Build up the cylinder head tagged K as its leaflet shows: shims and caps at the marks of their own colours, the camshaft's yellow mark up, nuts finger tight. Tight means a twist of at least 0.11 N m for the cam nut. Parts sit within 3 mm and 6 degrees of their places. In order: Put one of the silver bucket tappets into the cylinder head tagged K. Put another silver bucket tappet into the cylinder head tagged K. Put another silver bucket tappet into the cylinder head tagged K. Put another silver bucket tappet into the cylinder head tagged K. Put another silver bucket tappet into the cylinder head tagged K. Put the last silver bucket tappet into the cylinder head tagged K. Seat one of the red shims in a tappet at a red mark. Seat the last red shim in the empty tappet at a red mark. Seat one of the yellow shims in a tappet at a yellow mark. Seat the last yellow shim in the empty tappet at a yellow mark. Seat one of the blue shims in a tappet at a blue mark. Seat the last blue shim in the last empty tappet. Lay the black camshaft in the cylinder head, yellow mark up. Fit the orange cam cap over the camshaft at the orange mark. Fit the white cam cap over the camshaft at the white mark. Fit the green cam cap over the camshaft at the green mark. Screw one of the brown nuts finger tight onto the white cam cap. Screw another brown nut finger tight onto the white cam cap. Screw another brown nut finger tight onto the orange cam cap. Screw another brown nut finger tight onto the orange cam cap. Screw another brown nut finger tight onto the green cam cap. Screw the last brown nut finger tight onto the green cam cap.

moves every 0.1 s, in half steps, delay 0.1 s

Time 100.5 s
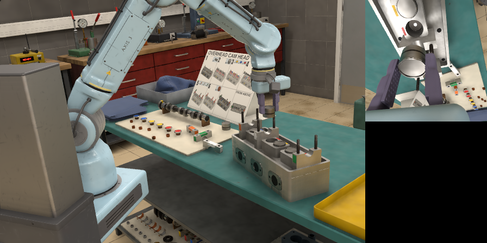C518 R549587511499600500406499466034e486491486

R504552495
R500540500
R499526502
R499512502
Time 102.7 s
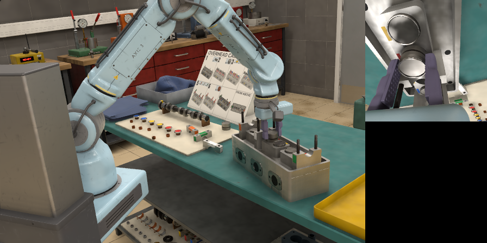C518 R550603511501600500406501465034e494498487

R500500500
hold
hold
R501500498
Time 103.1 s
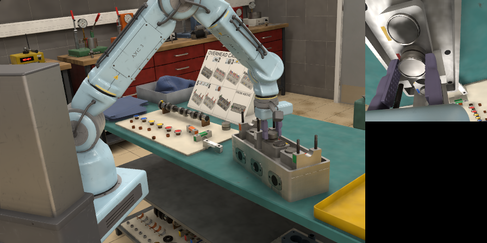C518 R550603511500600500406500465034e494498487

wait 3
R501502498
R501504498
R501508498
R500510500
R500500500
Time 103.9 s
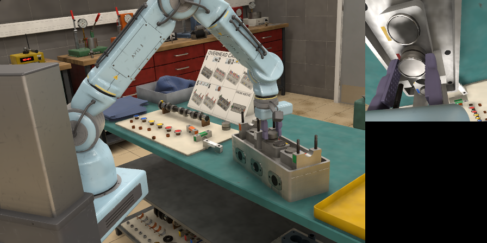C518 R550603511501600500406501465034e494497487

hold
R501496498
hold
hold
hold
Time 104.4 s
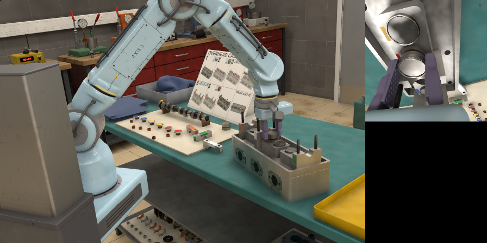C518 R550603511500600500406500465034e494498487

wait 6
R500502500
R500504500
R501506498
R501506498
R501504498
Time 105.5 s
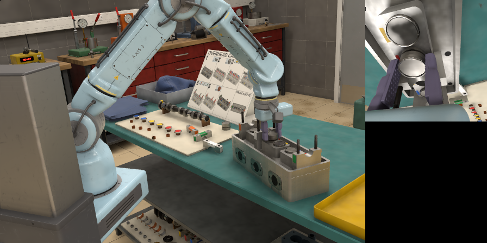C518 R550604511500600500406500465034e494498487

hold
R500502500
hold
hold
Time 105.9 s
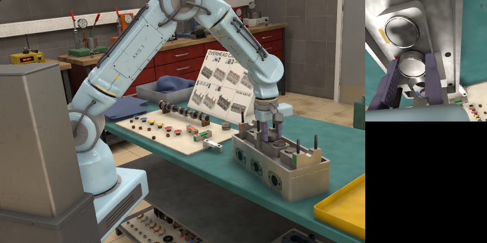C518 R550604511500600500406500465034e494498487

R501500498500500500515
R501500498500500500513
hold
hold
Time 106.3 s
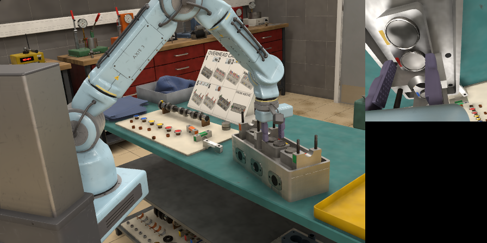C518 R550604511500600500406500465047e494498487

hold
hold
R497500500
hold
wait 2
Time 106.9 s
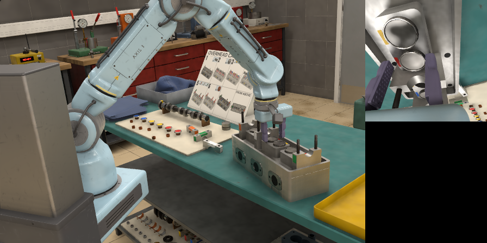C518 R550604511500600500406500465047e494498487

R500486500
R500472500
R500452500
R500438500
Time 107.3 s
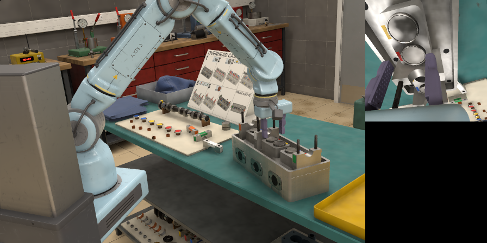C518 R550599511500600500406500465047e492496486

R500420503
R497414513
R488432542
R480458574
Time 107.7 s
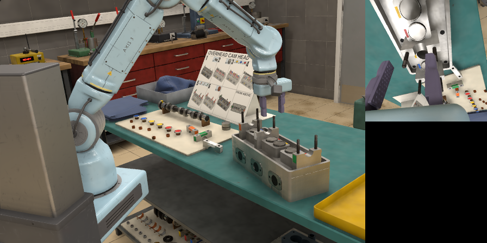C518 R549582515500600500406501465047e484489487

R478484593
R475498596
R473504602
R474506600
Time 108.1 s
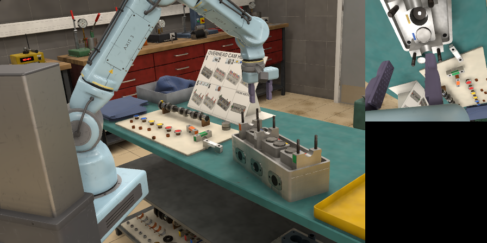C518 R543580535500600500406500465047e483490497

R473510602
R474510600
R473512599
R474516600
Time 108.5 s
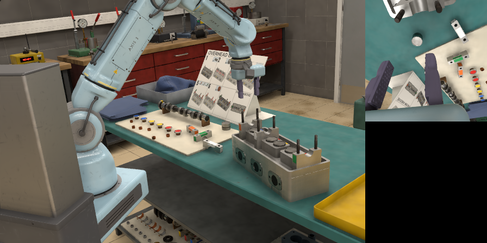C518 R538582557500600500406500465047e483494509

R473520599
R474522595
R474526595
R475532593
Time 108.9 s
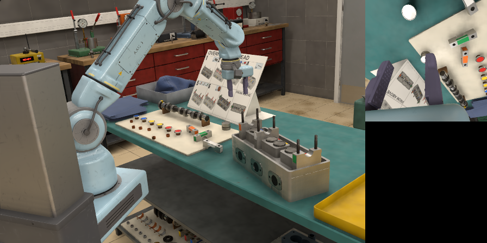C518 R532587579500600500406500465047e484500523

R473540592
R473546589
R479558576
R484570560
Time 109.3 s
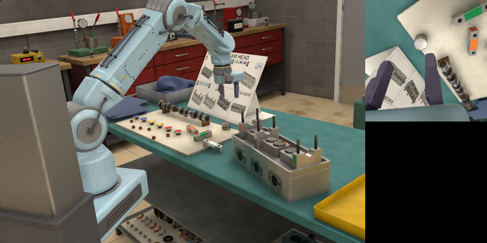C518 R526597597500600500406500465047e485511536

R490572541
R493564528
R496548515
R498534506
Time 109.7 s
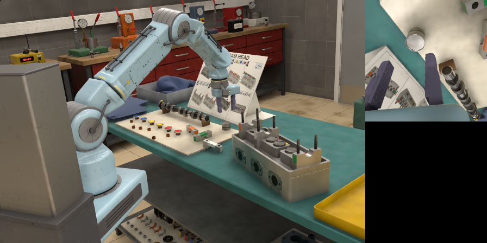C518 R525611604500600500406500465047e487520543

R499518502
hold
hold
hold
R500504500
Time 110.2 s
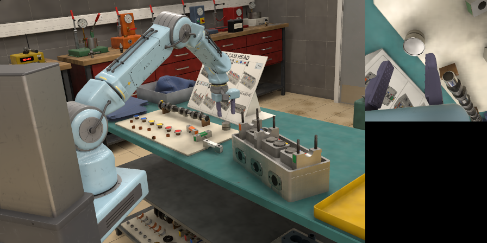C518 R525613604500600500406500465047e487522544

R500510500
R500518500
R497522500
R497528500
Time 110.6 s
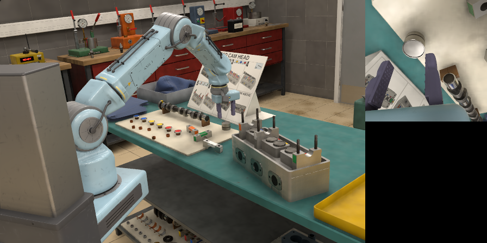C518 R524616604500600500406500465047e488523545

R500530500
R503530500
R503524500500502500500
R502518501
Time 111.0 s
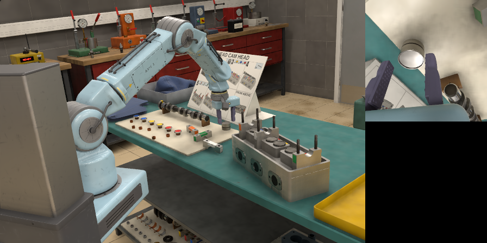C518 R524622604500600500406500465047e489527546

R502514501
hold
hold
R501500498500500500460
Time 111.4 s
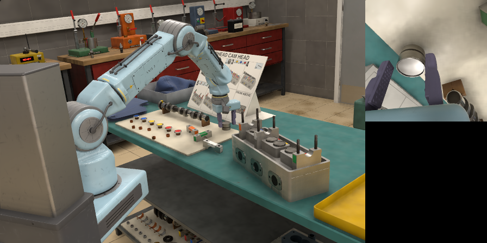C518 R525624605500600500406500466047e489528547

R500500500500500500460
R500500500500500500460
R500500500500500500465
hold
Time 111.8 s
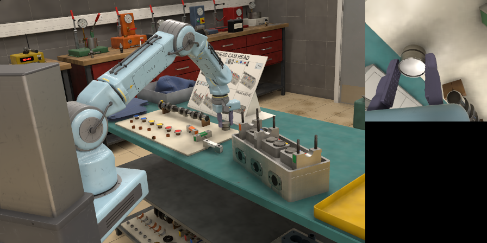C518 R525624605500600500406500466034e489528547

hold
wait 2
R500490500
R500480500
R500466500
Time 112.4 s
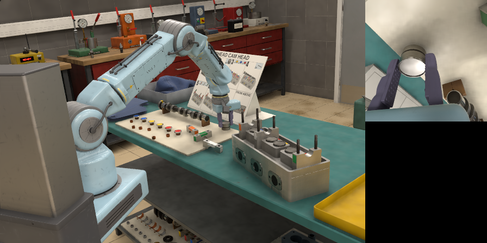C518 R525623604500600500406500466034e489527546

R498456499
R500442497
R501432496
R507424482e494458469
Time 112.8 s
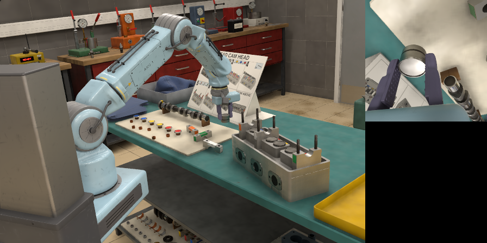C518 R525612604500600500406500466034e487520543

R511422468
R518430447
R521444434
R526452425
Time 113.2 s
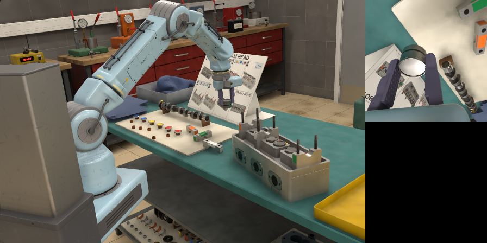C518 R528597596500600500406500466034e486509533

R528454422
R527458421
R524462421
R523462415
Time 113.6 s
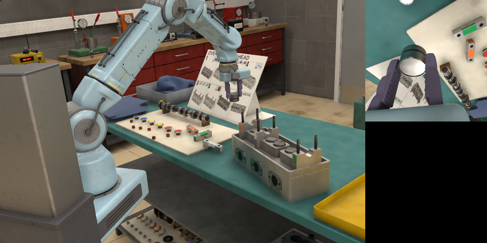C518 R533588579500600500406500466034e485500521

R523466415
R523470415
R522476414
R520482413500498500500
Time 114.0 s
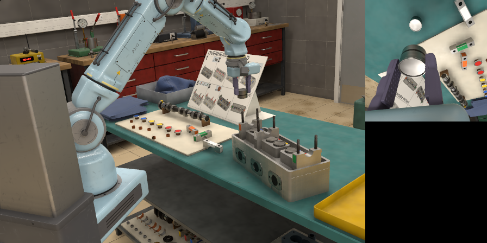C518 R538581560500600500406500466034e483493509

R519488412
R519492412
R517496413
R516508415
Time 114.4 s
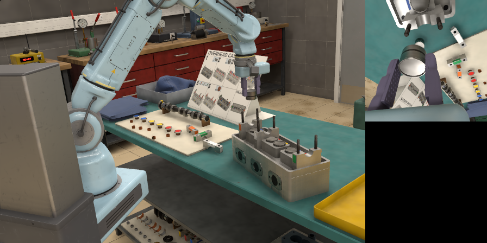C518 R542578541500600500406500465034e482490499

R515522416
R510542441
R505558468
R500560487
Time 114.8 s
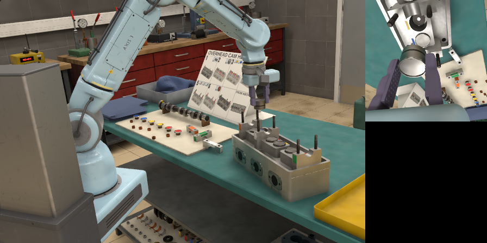C518 R545585526500600500406500465034e485491493

R500548497
R499536502
R500526500
R498512499
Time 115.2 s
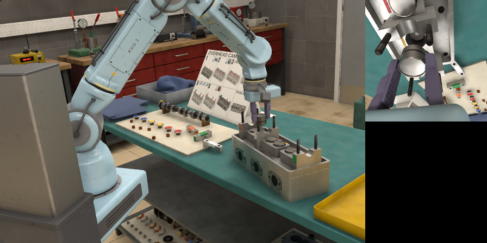C518 R545595525500600500406500465034e488494494

hold
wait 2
R500500500
R502502501
R500506500
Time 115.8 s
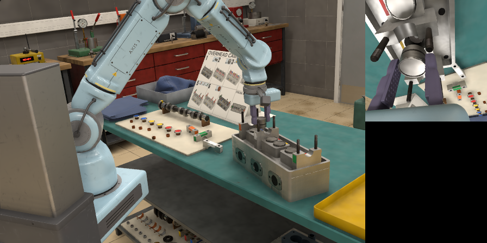C518 R545596525500600500406500465034e489494494

R501508498
R500510497
R501510498
R501510498
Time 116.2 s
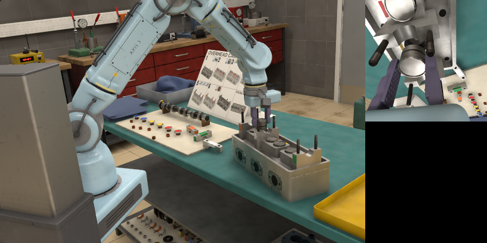C518 R545598525500600500406500465034e490495494

R501508498
R500510500
R500510500
R500510500
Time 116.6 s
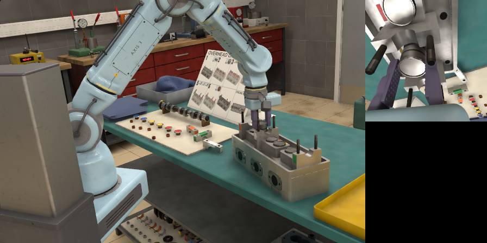C518 R545600525500600500406500465034e491496495

R500510500500502500500
R500510500
R500510500
R500510500
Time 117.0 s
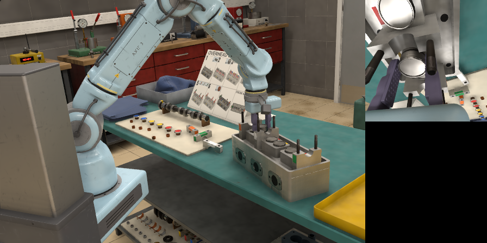C518 R545602524500600500406500466034e492497495

R500510500
R500510500
R502500501
hold
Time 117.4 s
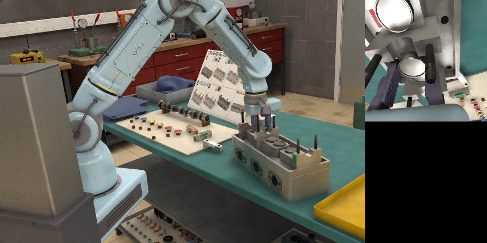C518 R545604524500600500406500466034e492497495

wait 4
R500498500
hold
hold
hold
R500500500
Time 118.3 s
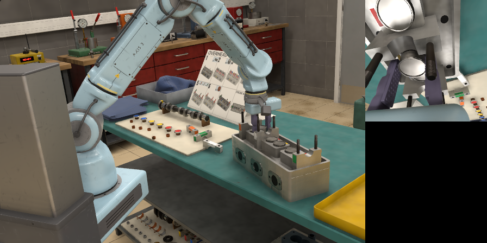C518 R545603524500600500406500466034e492497495

R500502500
R500504500
R498504499
R498504499
R500504500
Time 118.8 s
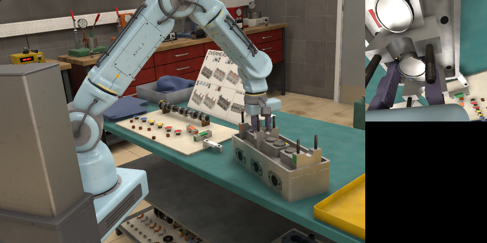C518 R545603524500600500406500466034e492497495

R500506500
hold
hold
hold
R500500500500500500514
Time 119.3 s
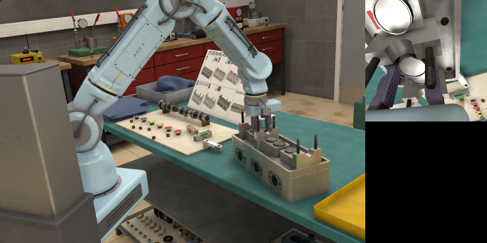C518 R545604524500600500406500466034e492498495

R500500500500500500513
hold
hold
hold
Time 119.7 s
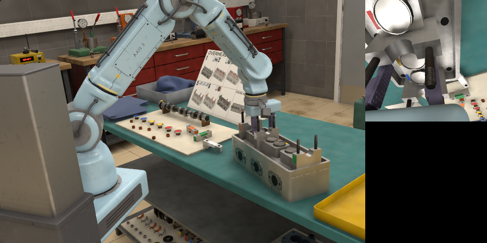C518 R545604524500600500406500466047e492498495

R498500499
hold
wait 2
R499486502
R499470502
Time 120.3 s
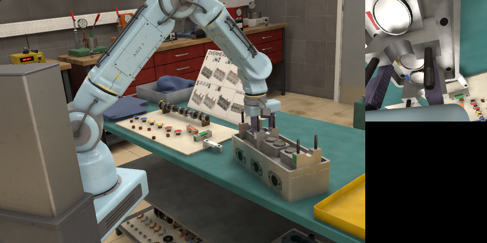C518 R545604524500600500406500466047e492497495

R500454500
R500440500
R500422503
R500414510500502500500
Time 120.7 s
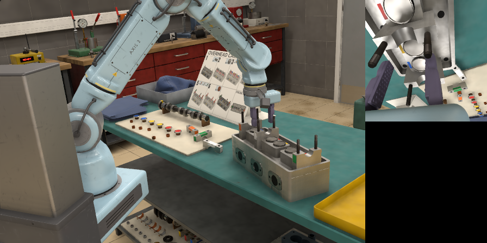C518 R545593524500600500406500466047e486491493

R497436529500512500500
R495462550500524500500
R493488565499532502500
R493498572499536502500
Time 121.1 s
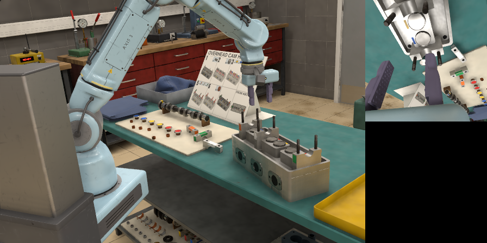C518 R544580532500600500403500478047e482489498

R492502576500536500500
R490504575500534500500
R489504576500536500500
R492504576500536500500
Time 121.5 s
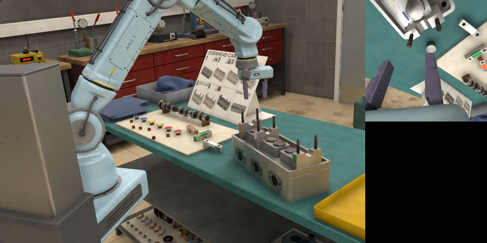C518 R542581548500600500400500505047e482493509

R492504576500536500500
R492508576500536500500
R492516569501536498500
R493526559501534498500
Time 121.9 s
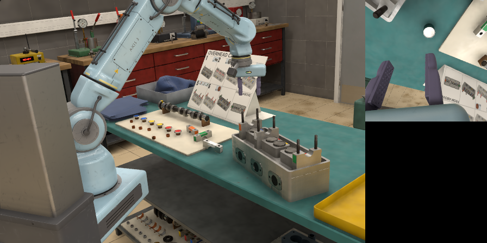C518 R540582565500600500405500532047e482497520

R495552547500526500500
R495578537500518500500
R498592522500512500500
R498592509500508500500
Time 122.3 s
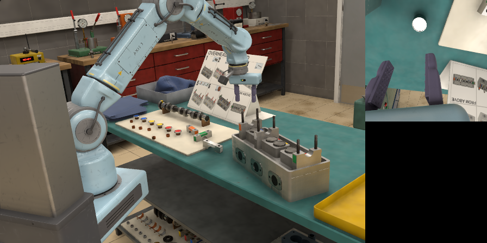C518 R539595574500600500412500548047e486505528

R500584503
R500568503
R500548500
R500534500
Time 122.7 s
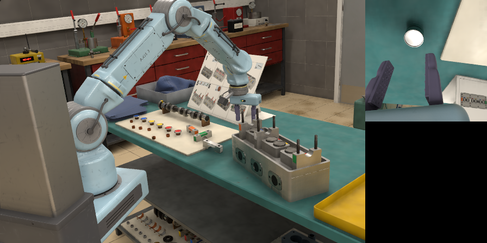C518 R539612575500600500414500551047e490513532

R500518500
hold
hold
R500504500
